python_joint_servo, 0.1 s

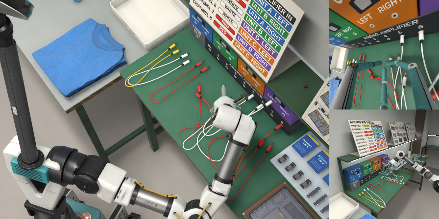R joints -2 75 57 95 -87 86 -26, 584 -545 64, 64 19 -75, -69 -29 -66, 13, tips 0 -14 200, 11 6 199, -11 7 199. Torso joints 119. Base. Camera -341 -785 1829, 41 22 -89, 33 -94 -9
arm.servo_j([-0.028, 1.304, 0.989, 1.665, -1.524, 1.505, -0.452])
arm.gripper.move(0.013)
arm.move_thumb(0.000, -0.014, 0.200)
arm.move_index(0.011, 0.006, 0.199)
arm.move_middle(-0.011, 0.007, 0.199)
torso.move(0.119)
base.move(0.000, 0.000, 0.000)

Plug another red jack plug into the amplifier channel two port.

arm.servo_j([-0.021, 1.363, 0.933, 1.578, -1.398, 1.545, -0.636])
arm.gripper.move(0.014)
arm.move_thumb(0.000, -0.013, 0.199)
arm.move_index(0.012, 0.006, 0.199)
